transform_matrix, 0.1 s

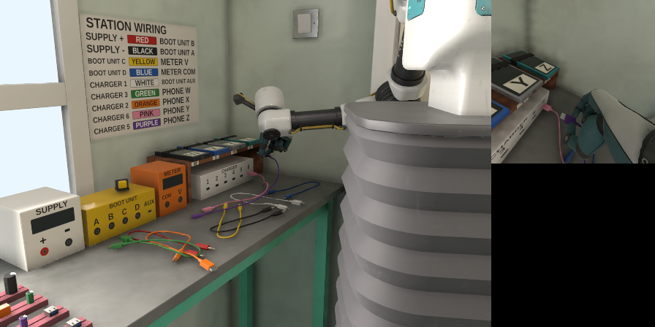R 323 -584 102, 25 -21 -94, -40 -91 10, 4, tips 19 33 106, 18 60 109, 6 45 63, -10 43 56, -22 42 51. Base. Camera 214 604 361, 14 -96 -23, -99 -14 0
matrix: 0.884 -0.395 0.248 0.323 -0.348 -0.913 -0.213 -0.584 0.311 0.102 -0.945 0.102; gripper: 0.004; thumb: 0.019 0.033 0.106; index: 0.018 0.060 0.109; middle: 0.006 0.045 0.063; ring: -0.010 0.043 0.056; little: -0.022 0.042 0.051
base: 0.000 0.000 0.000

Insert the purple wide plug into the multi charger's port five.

matrix: 0.931 -0.276 0.239 0.326 -0.239 -0.956 -0.171 -0.599 0.276 0.102 -0.956 0.060; gripper: 0.000; thumb: 0.018 0.039 0.102; index: 0.020 0.051 0.104; ring: -0.010 0.043 0.057; little: -0.021 0.042 0.051
